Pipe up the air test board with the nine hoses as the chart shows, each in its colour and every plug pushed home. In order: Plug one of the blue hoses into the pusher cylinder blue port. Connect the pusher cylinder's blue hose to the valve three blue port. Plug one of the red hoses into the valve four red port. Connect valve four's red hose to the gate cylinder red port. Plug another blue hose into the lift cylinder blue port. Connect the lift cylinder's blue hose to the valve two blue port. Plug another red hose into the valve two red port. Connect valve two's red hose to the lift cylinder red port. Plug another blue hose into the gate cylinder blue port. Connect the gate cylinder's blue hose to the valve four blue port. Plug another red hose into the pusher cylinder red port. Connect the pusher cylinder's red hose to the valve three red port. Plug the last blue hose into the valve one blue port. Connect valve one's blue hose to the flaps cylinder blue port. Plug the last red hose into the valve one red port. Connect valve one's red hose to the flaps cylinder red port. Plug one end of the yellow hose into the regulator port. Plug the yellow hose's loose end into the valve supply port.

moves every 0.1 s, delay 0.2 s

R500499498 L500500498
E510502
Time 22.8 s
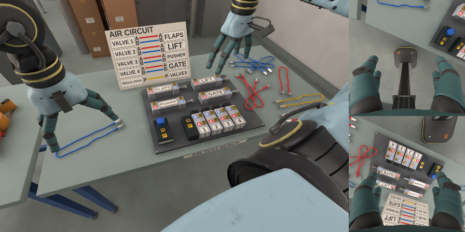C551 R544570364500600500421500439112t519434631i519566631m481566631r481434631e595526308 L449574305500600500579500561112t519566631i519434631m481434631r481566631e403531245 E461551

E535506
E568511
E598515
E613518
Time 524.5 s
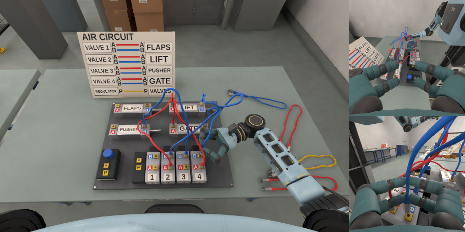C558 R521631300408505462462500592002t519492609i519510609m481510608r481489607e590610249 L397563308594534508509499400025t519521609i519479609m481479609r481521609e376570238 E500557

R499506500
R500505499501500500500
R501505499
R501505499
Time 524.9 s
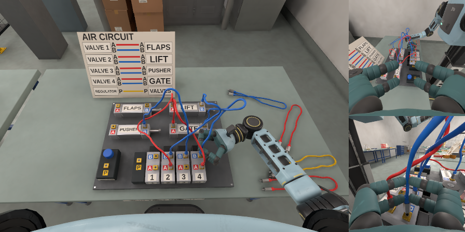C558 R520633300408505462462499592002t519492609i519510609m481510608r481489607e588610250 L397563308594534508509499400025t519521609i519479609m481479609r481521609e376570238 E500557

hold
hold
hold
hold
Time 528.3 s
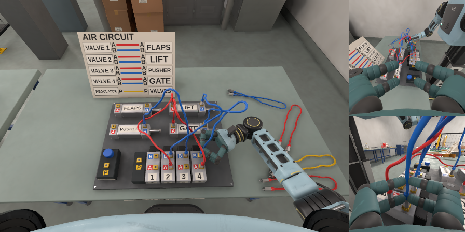C558 R523637302408505462462498592002t519492609i519510609m481508607r481490607e588610253 L397563308594534508509499400025t519521609i519479609m481479609r481521609e376570238 E500557

R501502499t500508493i500487490m500492493r500509493
R501499499t500500497i500496495m500500498r500501497
R501498499t500491499i500507499m500509501r500492501
Rt500488500i500511500m500512502r500489502
Rt500488502i500512502m500512503r500489503
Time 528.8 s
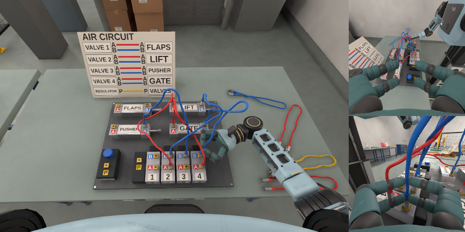C558 R523637302408506462462498592004t519491608i519510608m481509606r481490606e588610252 L397563308594534508509499400025t519521609i519479609m481479609r481521609e376570238 E500557

R502499498t500494501i500508501m500507502r500494502
R507499501i500503500
R513500504m500501500
R512500505t500501500i500499500 Le502506504
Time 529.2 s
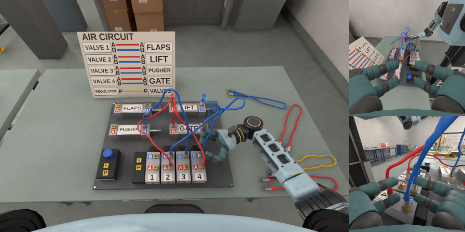C558 R523637302408505462462498592027t519478609i519522609m481521609r481479609e588610251 L397563308594534508509499400025t519521609i519479609m481479609r481521609e376570238 E500557

Le505513508
Le507518512
Le507518513
R505500500 L509499505499498501500
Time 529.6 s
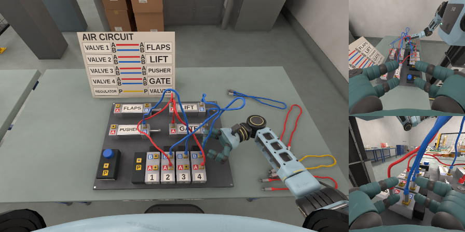C558 R526637303408505462462498592026t519479609i519521609m481521609r481479609e588609253 L397563308594534508509499400025t519521609i519479609m481479609r481521609e376572239 E500557

R512499503 L523499514498495501500
R529498509500502500500 L540498522497493503500
R548497516500506498500 L554497526496492504500e499497500
R563493517500512496500 L564496526495492505500
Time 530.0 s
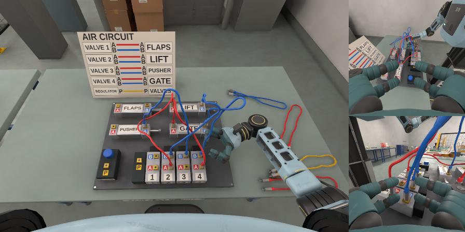C558 R528637304408505462462498592026t519479609i519521609m481521609r481479609e589609253 L401563311593535511512498401025t519521609i519479609m481479609r481521609e378576242 E500557

R570489513500517494500 L569497524494493505500
R571483507500519494500 L572498519494493506500
R570477503500519494500 L573499516494494506500
R563473501501516495500 L567500511495495506500
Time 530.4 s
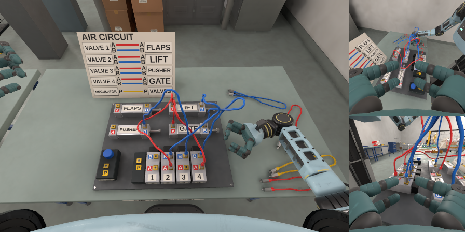C558 R549634309403510476476500597026t519479609i519521609m481521609r481479609e596605251 L422563320589542515520492402025t519521609i519479609m481479609r481521609e377574243 E500557

R552473501500513496500e526478481 L558500507496496505500e491458509
R543475501500510497500e521480486 L549500504497496504500e493459509
R540473501500509498500e519481488 L546501502496495504500e499482517
R545466500500510498500 L554501501496494505500e510513536
